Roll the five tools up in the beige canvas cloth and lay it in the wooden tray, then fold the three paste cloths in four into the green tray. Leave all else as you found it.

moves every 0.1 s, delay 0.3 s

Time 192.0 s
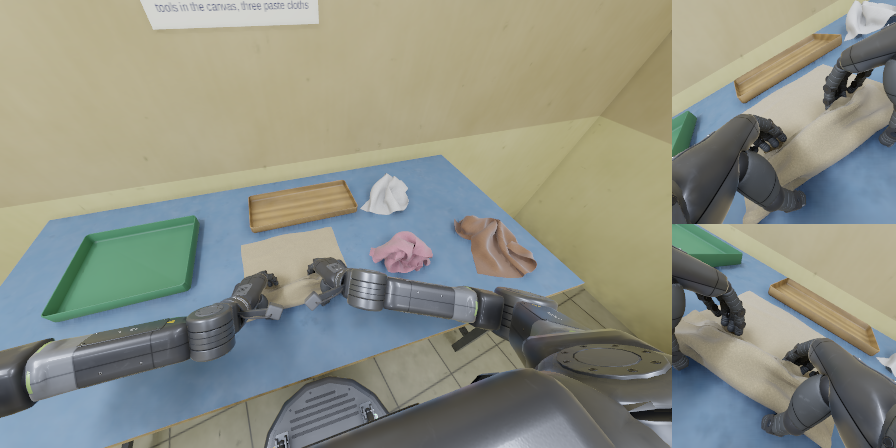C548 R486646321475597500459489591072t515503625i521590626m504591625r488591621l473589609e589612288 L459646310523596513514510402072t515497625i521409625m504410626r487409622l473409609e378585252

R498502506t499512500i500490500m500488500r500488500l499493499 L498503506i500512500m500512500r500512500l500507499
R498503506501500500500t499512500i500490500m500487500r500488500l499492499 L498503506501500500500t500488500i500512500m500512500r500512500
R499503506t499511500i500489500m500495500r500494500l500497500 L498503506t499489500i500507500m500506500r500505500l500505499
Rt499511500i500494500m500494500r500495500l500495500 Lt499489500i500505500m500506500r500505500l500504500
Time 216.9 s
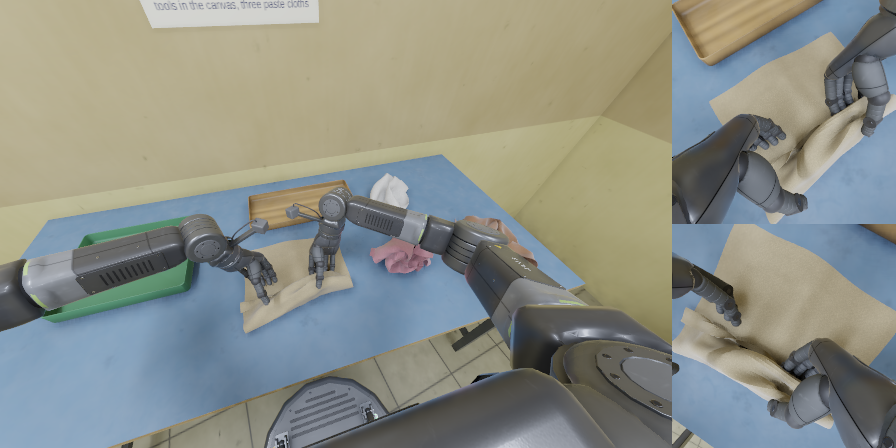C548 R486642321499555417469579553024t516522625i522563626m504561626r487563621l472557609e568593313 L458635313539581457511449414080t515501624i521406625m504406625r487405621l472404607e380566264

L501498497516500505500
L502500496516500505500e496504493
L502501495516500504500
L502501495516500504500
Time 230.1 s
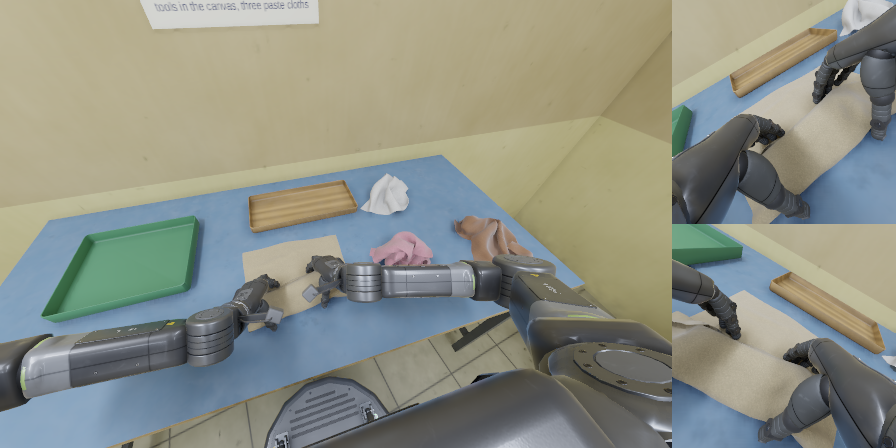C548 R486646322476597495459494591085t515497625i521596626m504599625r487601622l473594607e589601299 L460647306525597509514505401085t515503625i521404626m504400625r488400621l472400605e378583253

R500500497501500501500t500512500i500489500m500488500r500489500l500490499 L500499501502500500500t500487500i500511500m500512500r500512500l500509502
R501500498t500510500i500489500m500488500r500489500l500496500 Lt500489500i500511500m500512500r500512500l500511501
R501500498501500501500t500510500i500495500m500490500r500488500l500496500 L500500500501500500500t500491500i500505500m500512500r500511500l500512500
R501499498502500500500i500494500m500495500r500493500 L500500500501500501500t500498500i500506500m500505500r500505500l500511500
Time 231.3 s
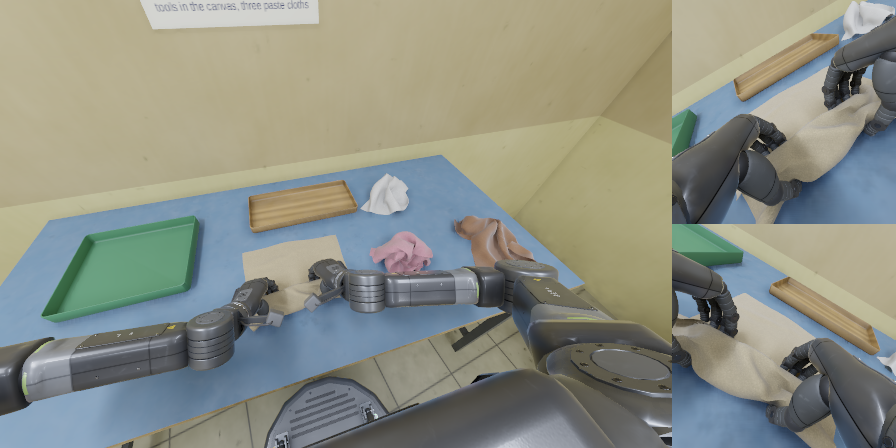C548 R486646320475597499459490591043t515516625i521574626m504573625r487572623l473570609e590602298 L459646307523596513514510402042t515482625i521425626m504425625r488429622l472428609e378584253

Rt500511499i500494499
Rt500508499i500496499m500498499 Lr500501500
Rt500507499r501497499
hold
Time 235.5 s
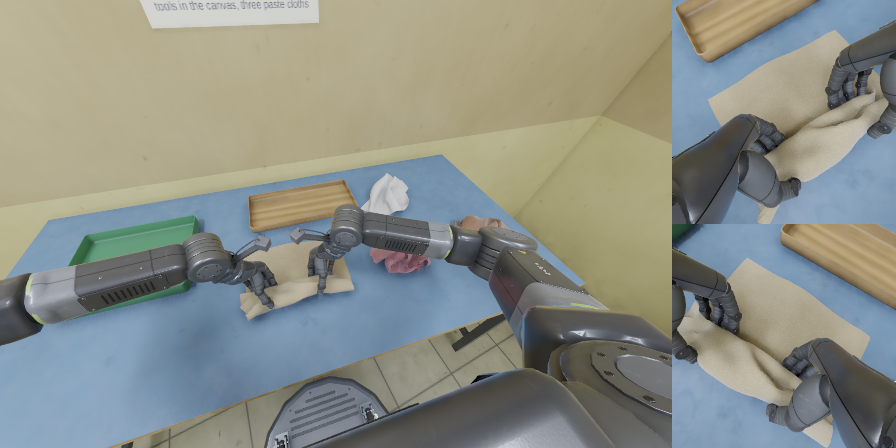C548 R486643321491583445462548579041t515517625i521573626m504573626r487570622l472568609e579593310 L459642310539582459511451413039t515481624i521427626m504427625r488430622l472431609e380569263

hold
hold
hold
hold
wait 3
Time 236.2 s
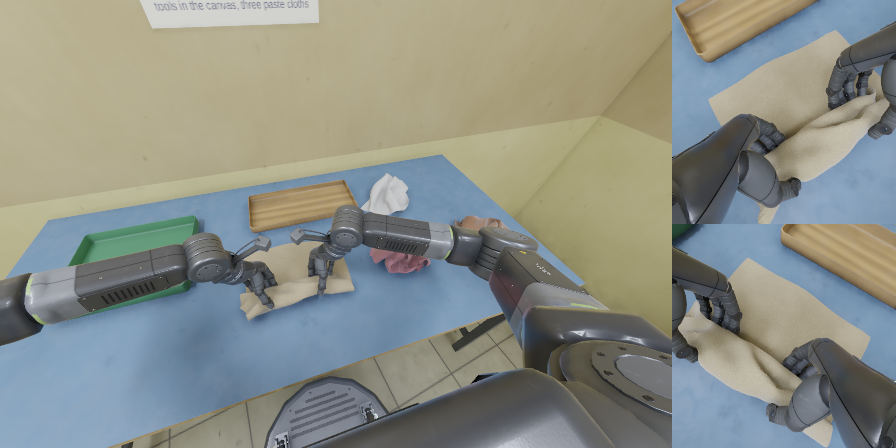C548 R486643321491583445462548579041t515517625i521573626m504573626r487570622l472568609e580593310 L459642310539582459511451413039t515481624i521427626m504427625r488430622l472431609e380569263

hold
hold
hold
hold
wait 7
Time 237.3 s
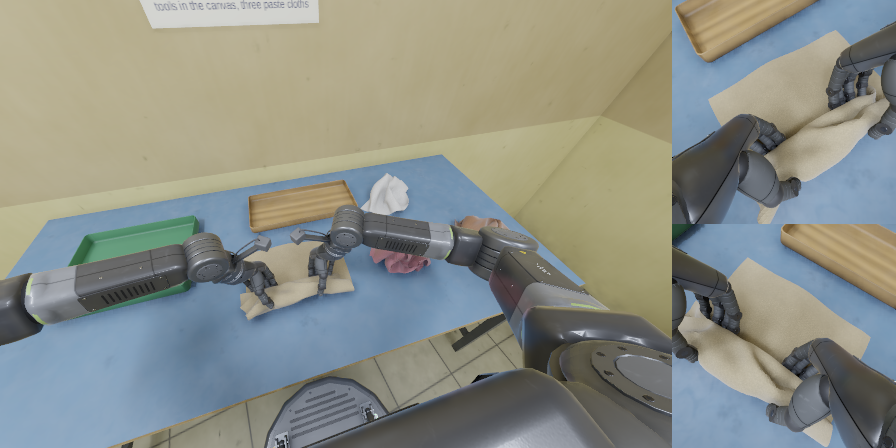C548 R486643321491583445462548579041t515517625i521573626m504573626r487570622l472568609e580593310 L459642310539583459511451413039t515481624i521427626m504427625r488430622l472431609e380569263

hold
hold
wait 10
Rr500498499
hold
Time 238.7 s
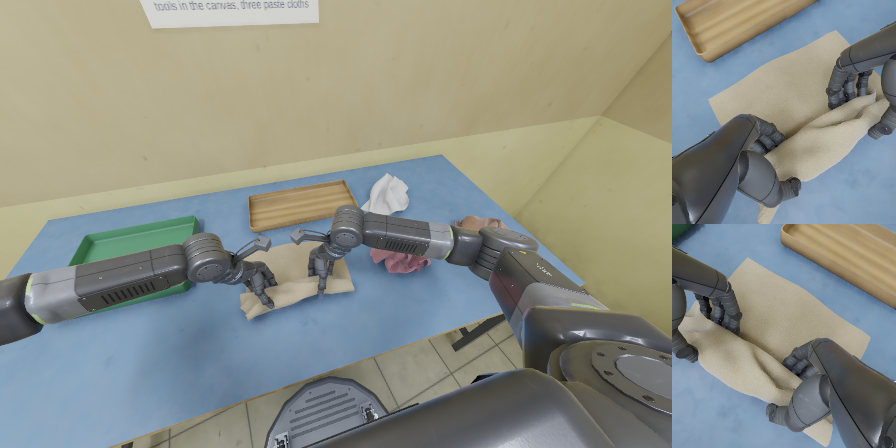C548 R486643321491583445462548579041t515517624i521573626m504573626r487570622l472568609e580593310 L459642310539583459511451413039t515481624i521427626m504427625r488430622l472431609e380569263

hold
hold
Rr501499500
hold
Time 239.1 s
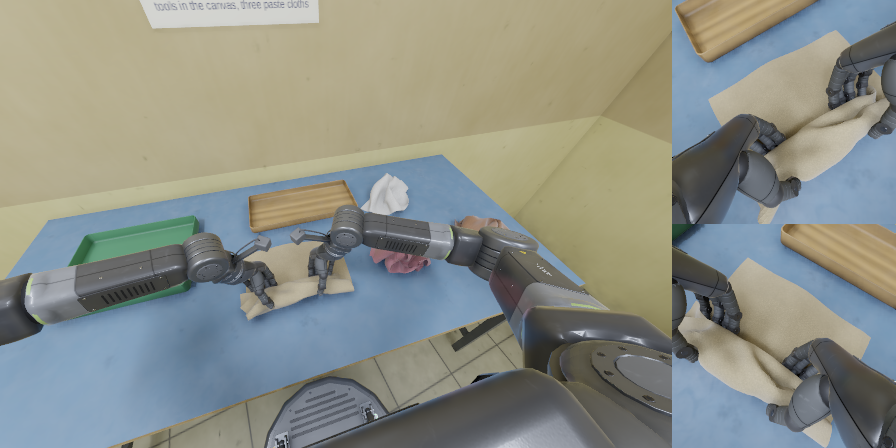C548 R486643321491583445462548579040t516518624i521573626m504573626r487570621l472568609e580593310 L459642310539582459511451413039t515481624i521427626m504427625r488430622l472431609e380569263

hold
hold
hold
hold
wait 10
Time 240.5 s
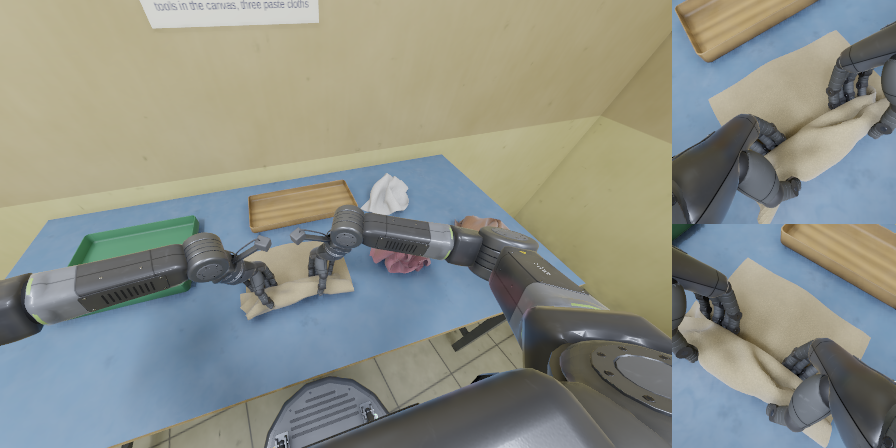C548 R486643321491583445462548579040t516518624i521573626m504573626r488570622l472568609e580593310 L459642310539582459511451413039t515481624i521427626m504427625r488430622l472431609e380569263

hold
hold
hold
hold
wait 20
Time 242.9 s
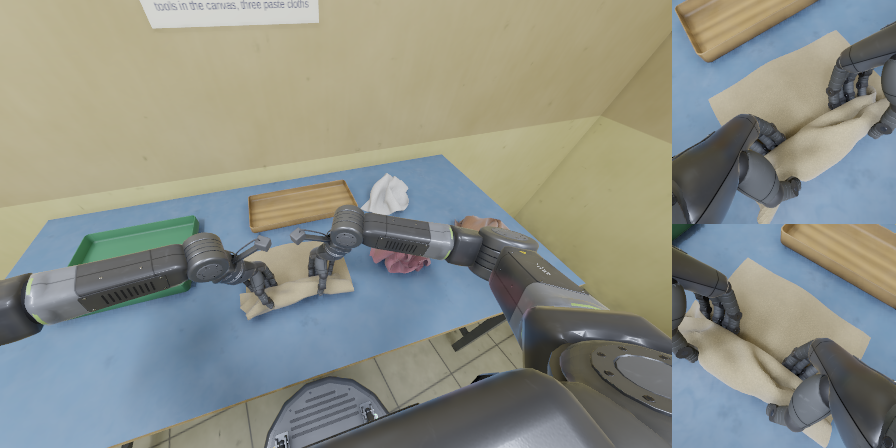C548 R486643321491583445462548579040t516518624i521573626m504573626r488570622l472568609e580593310 L459642310539582459511451413039t515481624i521427626m504427625r488430622l472431609e380569263

R499498503504500501500 L499498503504500501500
R498497507508500502500t500504500i500499500m500502500r500505501l499506501 L498497508508500503500t500498501i500500501m500496501r500495501l500494501e499496500
R497496510510500503500t499489502i500513501m500515501r500513502l500516500 L497496511511500503500t499512501i500486501m500484501r500484501l500484500
R497497511511500503500t499479501i500521500m500520501r500526500l500525498 L497496513511501503500t500523500i500477500m500479501r500476500l500475497
R496498513511500504500t500477499i500524499m500520500r500523499l499524495 L496497514511500503500t500524500i500477499m500480500r500480500l499477495
R496498515511500503500i500515498m500514498r500516498l500515495 L496498515511500503500m500487499r500484499l500486496
R495498517510500503500r500507499l501507497 L496498515511500503500r500492499
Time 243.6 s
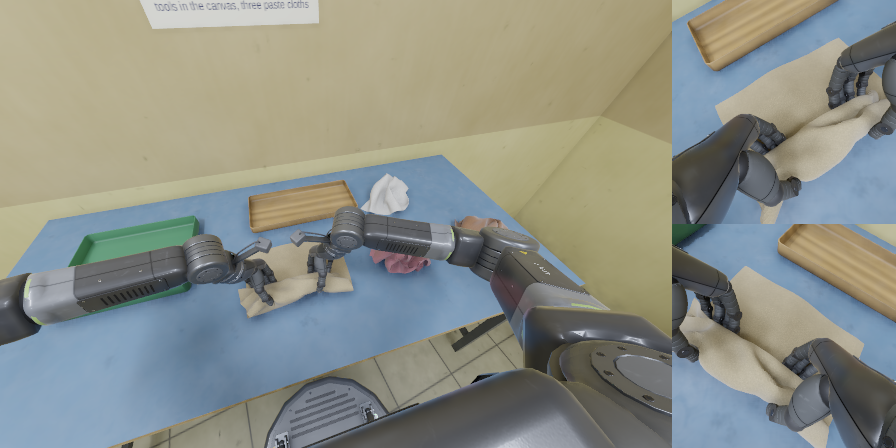C548 R485643324489587452461540583044t515517625i521576626m504577626r488575623l472575610e580593309 L458642313536587466512459409044t515482625i521424627m504422626r487425623l472424610e380569263

R495499516510500503500e500499501 L495498515511500503500l501498499
R495499516511500504500 L495498516511500503500
R496499516511500503500 L495499516511500503500
R496499515511500503500 L495499516511500503500
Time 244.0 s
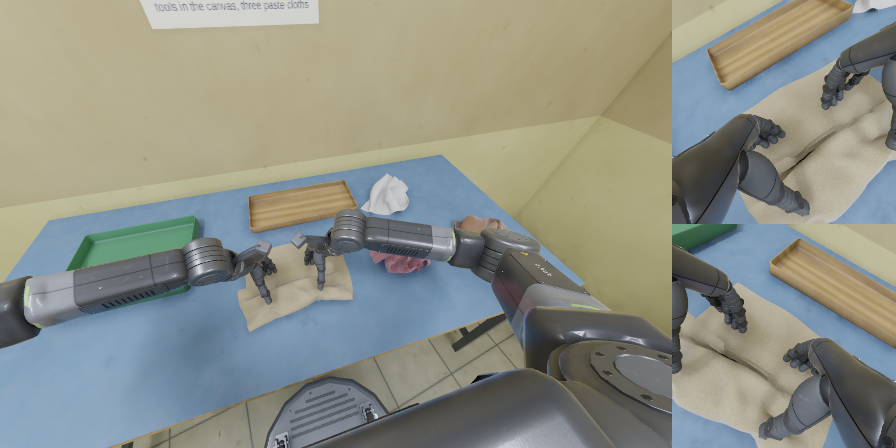C548 R483642331485593467460525588089t515494624i521599625m504599625r488599622l473597606e580593309 L456642320532593481513475404090t515506625i521401626m504401625r487401622l472401605e379570262

R496499514510500503500 L496499514510500503500
R497499509507500502500 L498499508507500502500
L499499503e501499502
hold
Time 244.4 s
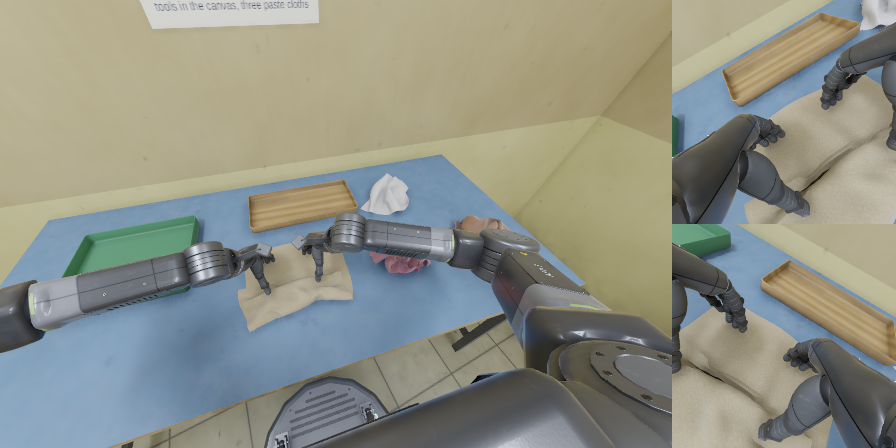C548 R481642338481596481459510591090t515494624i521600625m504599625r488599622l473600605e581594309 L453642327528596495514490401090t515506625i521401626m504401625r487400622l473402606e380572262

hold
hold
hold
hold
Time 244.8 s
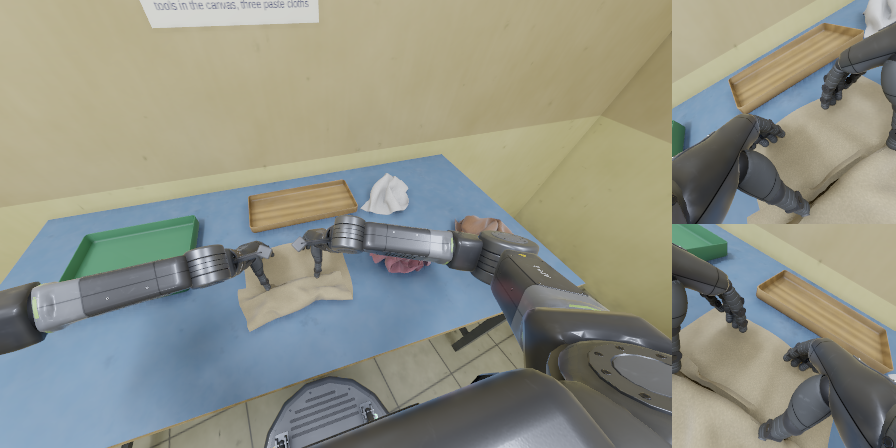C548 R481642340480597485459506591090t515494624i521600625m504599625r488599622l473600605e580594308 L453642329527596499514495401090t515506625i521401626m504401625r487400622l473402606e380572262

hold
R504498498501500499500t500504500i500496500m500496500r500497500l500498501 L499497497500500502500i500502500m500503500r500502500l500503501
R507496496502499497500t500510500i500490500m500491500r500492500l500493503 L497496493500500504500t500494500i500508500m500508500r500508500l500508503
R511494494503499495500t500513500i500487500m500487500r500488500l500490504 L495494489500501506500t500490500i500511500m500512500r500512500l500512503
R513493492504498494500t499513500i500487500m500487500r500488500l500491503 L493494486500502507500t500491499i500510500m500512500r500512500l499509501
R515494491504498494500t499511500i500493500m500488500r500488500l500491502 L492494485500503507500t500492499i500510500m500512500r500512500l499502500
R515495490504498494500t500505500m500499500r500493500l500493501 L491495485500502508500t500491500i500509500m500505500r500505500
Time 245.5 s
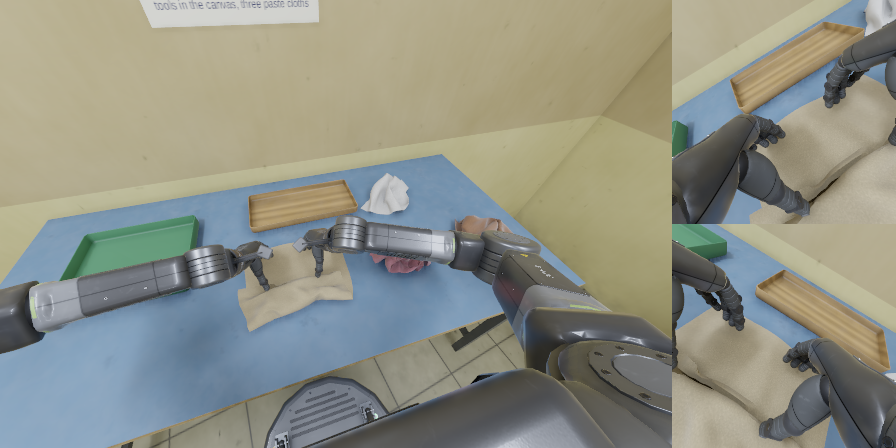C548 R482641340481597486458505591082t516498624i521595625m504595625r488596622l473597606e581594308 L452641328525597499514495401086t515505625i521404626m504404625r487403622l473407608e380571262

R515496489504498493500t500501500i500498500m500499500r500499500l500498500 L492497485500502508500t500491500i500504500m500505500r500505500l500501499
R516498489505497493500i500499500m501500500r500498500l500497500 L493499484500502508500t500496500i500503500r500503500
R516502490504497494500t500504500i500497500m500497500 L493502484500502507500t500497500
R515505491504498495500t500502500m500498500l500499500 L494505485500502507500i500502500
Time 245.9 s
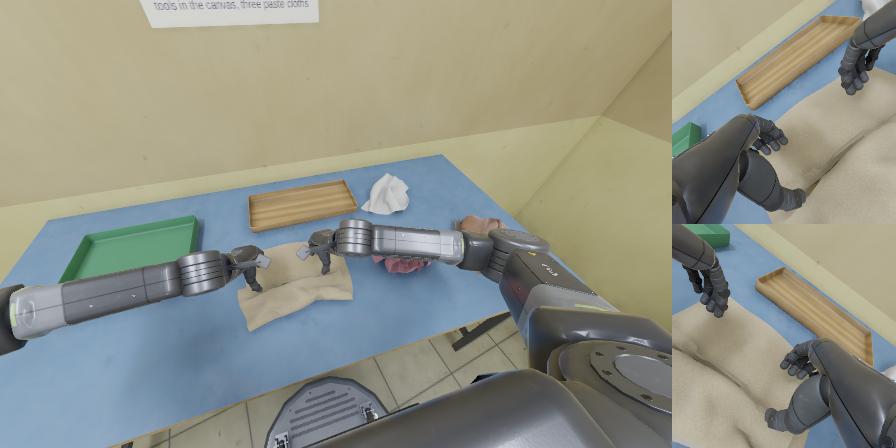C548 R488639337489599491457504590055t515512624i521583625m504582625r488582622l473585609e584592308 L449639323515599498512496401060t515493624i521417626m504418625r487417622l472415610e378569260

R513508492503499495500t500502500m500500501l500499500e506498497 L495508488500502505500t500494499i500504499m500502499
R510510493502499496500t500506500i500496500m500498500 L497510490500501504500t500499500i500501500m500501500
R506511495t500501500i500499500m500499500 L498511493500501503500
R504512496501499499500t500506500i500497500m500498500 L499512495t500501500
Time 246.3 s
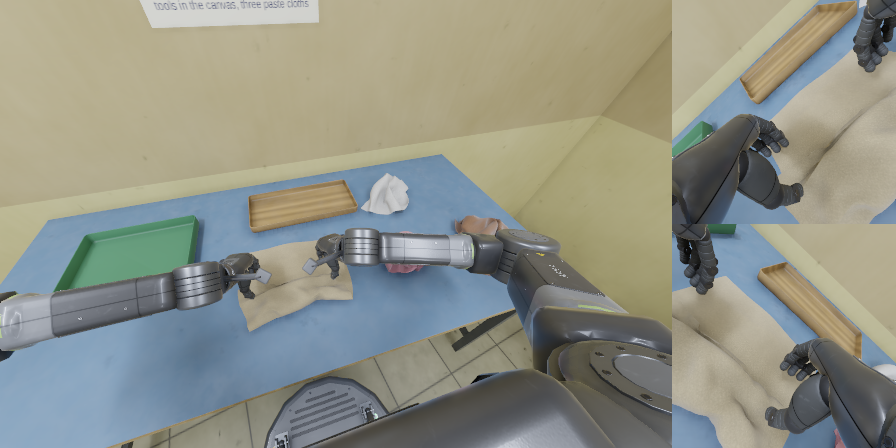C548 R495640333499600497454502589052t515514624i520581625m504581625r488580622l472583609e588591306 L445641317504600498509498400052t515487625i521420626m504420625r487420622l473418609e376569258

R502509498t500497500i501501500 L499509497
R502506498 L500506498
L500502499
hold
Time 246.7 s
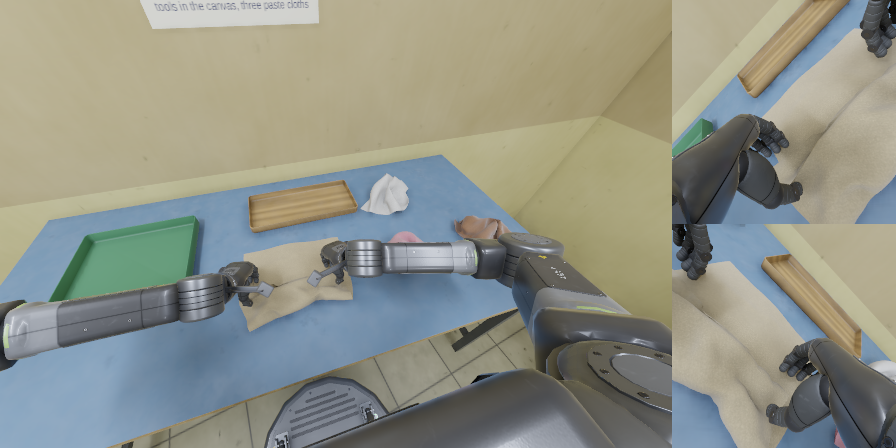C548 R497645332502600499453502588046t515518624i520578625m504580625r488580622l472582609e589593305 L444646314501600498508498400049t515486624i521421626m504421625r487420622l473418609e377572258

hold
Rt500503500i500497500m500497500r500497500l500498500 Lt500497500i500503500m500503500r500503500l500503500
Rt500505500i500495500m500495500r500495500l500496500 Lt500495500i500505500m500505500r500505500l500505500
Rm500495500r500495500l500496500 Li500506500m500505500r500505500l500505500
Rt500504500i500495500m500495500r500495500l500496500 Lt500496500i500506500m500505500r500505500l500505500
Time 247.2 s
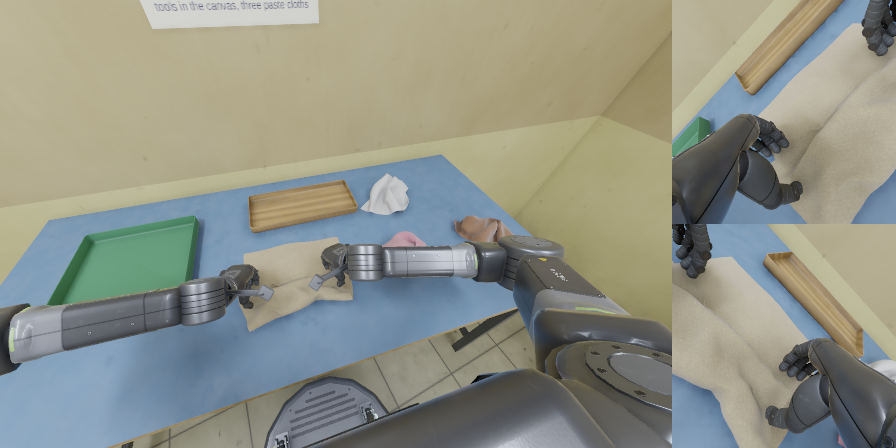C548 R497647331502600499453502588050t515514624i521579625m504579625r488580622l472582609e589593305 L444647314501600498508498400049t515485624i521421626m504421625r487420622l473418609e377573258

Rt500504500i500496500m500495500r500495500l500496500 Lt500496500i500506500m500505500r500505500l500505500
Rt500504500i500496500m500495500r500495500l500496500 Li500506500m500505500r500505500l500505500
Rt500504500i500496500m500495500r500495500l500496500 Lt500496500i500507500m500505500r500505500l500505500
Rt500504500i500496500m500495500r500495500l500496500 Lt500496500i500507500m500505500r500505500l500505500
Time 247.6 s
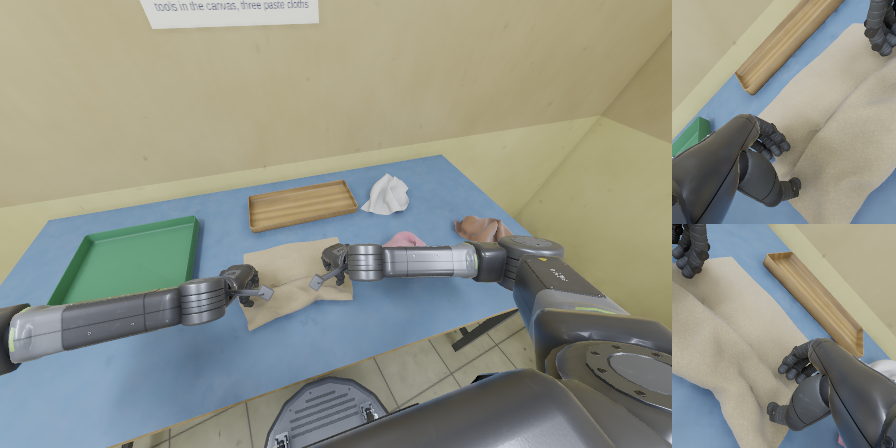C548 R497647331502600499453502588039t515519624i521573625m504573625r488574622l472577609e589593305 L444647314501600498508498400037t515480624i521428626m504427625r487426622l473424609e377573258

Rt500504500i500496500m500495500r500495500l500495500 Lt499496500i500507500m500505500r500505500l500505500
Rt500504500i500496500m500495500r500495500l500495500 Lt499496500i500507500m500505500r500505500l500505500
Rt500504500i500496500m500495500r500495500l500495500 Lt500496500i500507500m500505500r500505500l500505500
Rt500504500i500496500m500495500r500495500l500495500 Lt500495500i500507499m500505500r500506500l500505500
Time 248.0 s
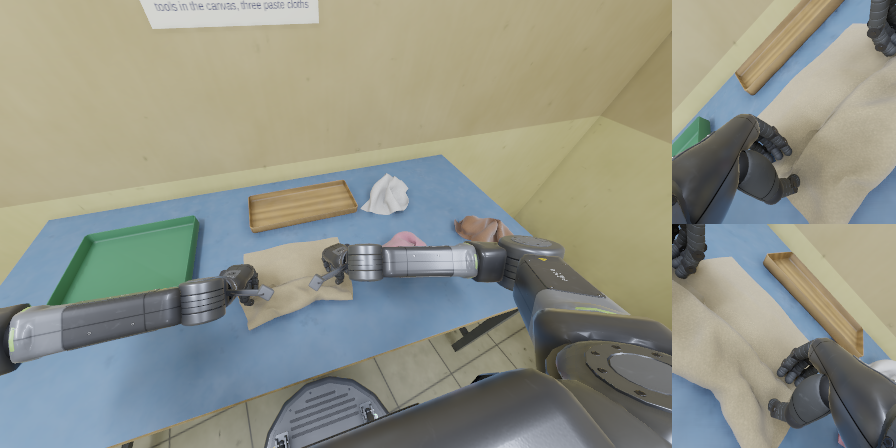C548 R497647331502600499453502588029t515524624i521568625m504567625r488568622l472572609e589593305 L444647314501600498508498400026t516476624i521436626m504434625r488433622l472431609e377572258

Rt500505500i500496500m500495500r500495500l500494500 Lt500495500i500507499m500505500r500506500l500505500
R500498500t500505500i500496500m500495500r500495500l500494500 L500499499t500495500i500506500m500505500r500506500l500505500
Rt500505500i500496500m500494500r500495500l500494500 Lt500495500i500505500m500506500r500506500l500505500
Rt500505500i500495500m500494500r500495500l500494500 Lt500495500i500506499m500506500r500506500l500505500
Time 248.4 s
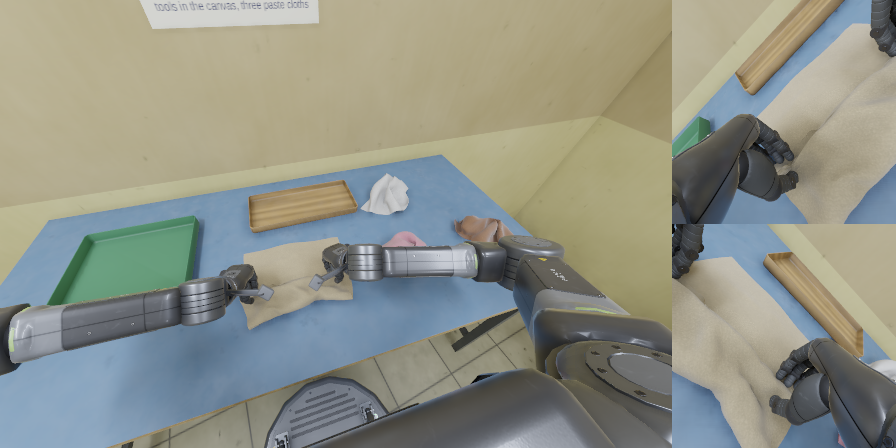C548 R497647331502600499453502588017t515529624i521563625m504560626r488561622l472565609e589593305 L444647314501600498508498400012t515470624i521446625m504440626r487440622l472437609e377572257

R500498499t500505500i500495500m500494500r500495500l501494500 L500498499t500495500m500506500r500506500l500505500
Rt500505500i500495500m500494500r500495500l501494500 Lt500495500m500506500r500506500l500505500
Rt500505500i500495500m500494500r500495500l500494500 Lt500494499m500506499r500506500l501505500
Rt499505500i500495500m500495499r500494500l500494500 Lt500493499l501505500
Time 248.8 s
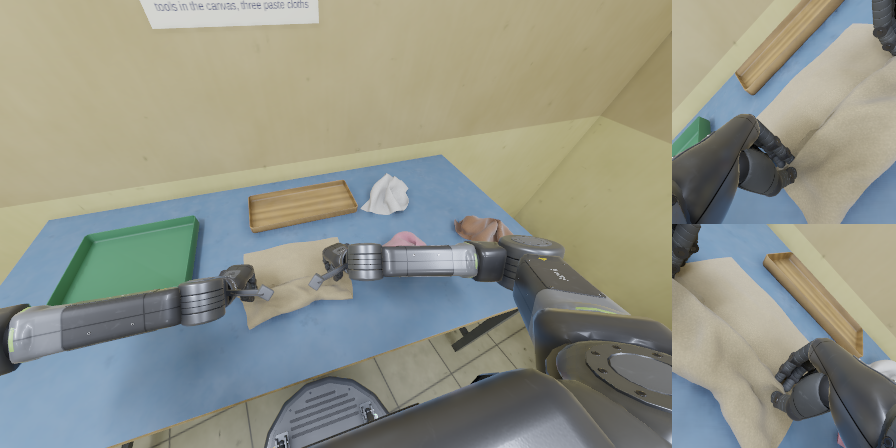C548 R497646331502600499453502588007t515534625i521559625m504554626r488555622l472558610e589593305 L444647314501600498508498400002t515466625i521451625m504446626r487446622l472443609e377572257

Rt499506500i500494500 Ll501504500
Rt499507499i500494499 Lt500493498i499504499l500503500
Rt499508499i499493498 Lt501488496i499507497m501503498
Rt500507498i499496499m500497499 Lt501487496i499508497
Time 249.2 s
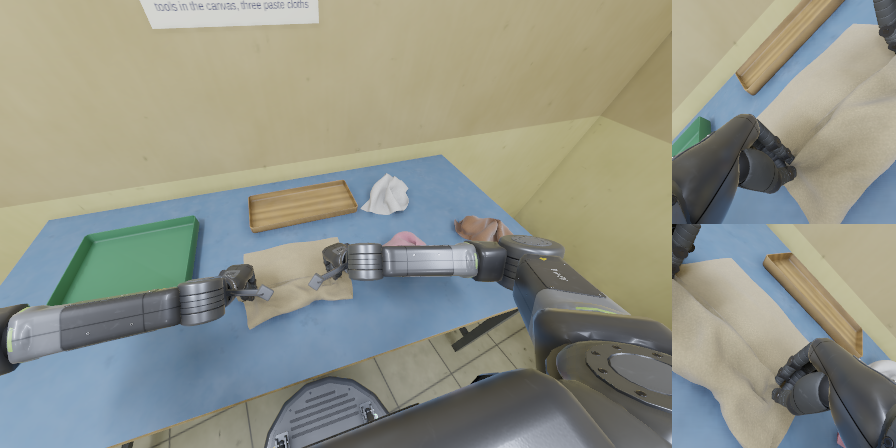C548 R497646331502600499453502588000t516538625i522554626m504549626r488548622l472550610e589593305 L443647314501600498508498400000t515464625i521450625m504452626r487453622l473450609e376572257

Rt500511496i499494498m501495498 Lt501487496m500504498
Rt501515495i499491497 Lm500503499
hold
hold
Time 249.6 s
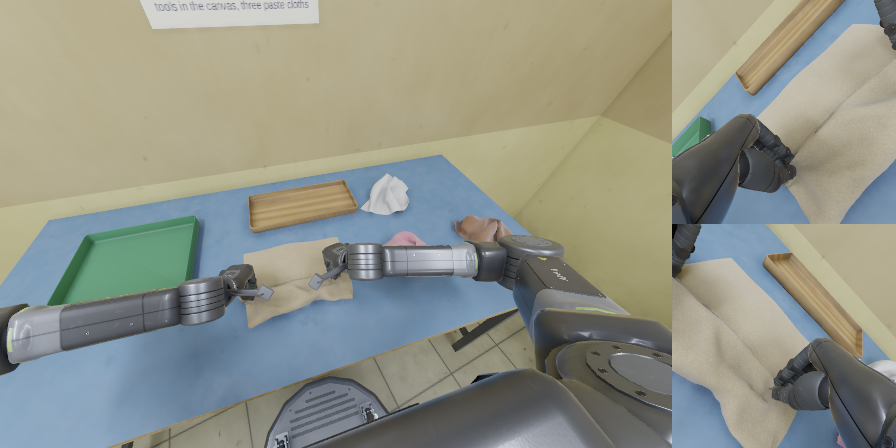C548 R497646331502600499453502588000t515539626i521553626m504549626r488547622l472549610e589593305 L443647314501600498508498400000t515462625i522450626m504453625r487453622l472451609e376572257

hold
Rm500495497
hold
hold
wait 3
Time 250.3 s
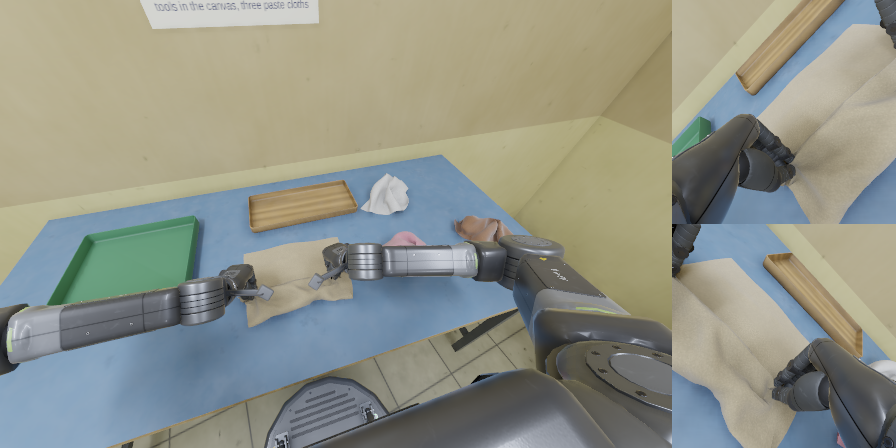C548 R497646331502600499453502588000t516539626i521552626m504548626r488547622l472549610e589593305 L444647314501600498508498400000t515462625i522450626m504453625r487453622l472451609e376572257

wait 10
R501495499499500499500 L500495498
R501490497 L501490496499500500500e499492502
R501483495498500499500 L502484494498500500500e498487502
R502480493497500499500 L503480492497500499500
R503477491496500499500 L503478489496500499500
R504480488495500499500 L503479487495500499500
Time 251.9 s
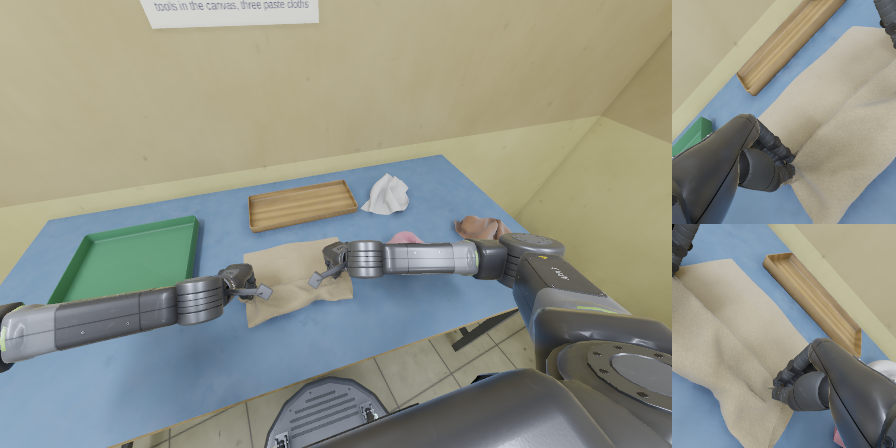C548 R498643330503600497453504588000t516539626i521552626m504548626r488547622l472549610e589591306 L444643313501600497508497400000t514462625i522450626m504454625r487453622l472451609e376570258

R505481486495500499500 L504481486495500499500
R505484484495500498500 L505483484494500498500
R505487482494500498500 L506486482494500498500
R504489481494500498500 L506489481494500498500
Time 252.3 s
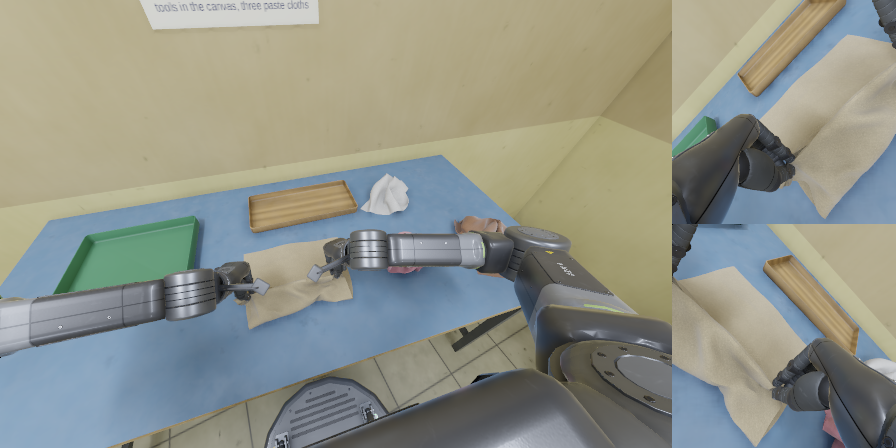C548 R499636327504600492453509588000t516539626i521552626m504548626r488547622l472549610e590589307 L445636309502600492508492401000t514462625i522450626m504454625r487453622l472451609e375566257

R505492480494500498500 L506492480494500499500
R506493479494500498500e501495502 L506494479493500499500e499494500
R506495481494500498500e502495502 L506495480494500498500e499494500
R505495484495500499500 L504495482495500498500
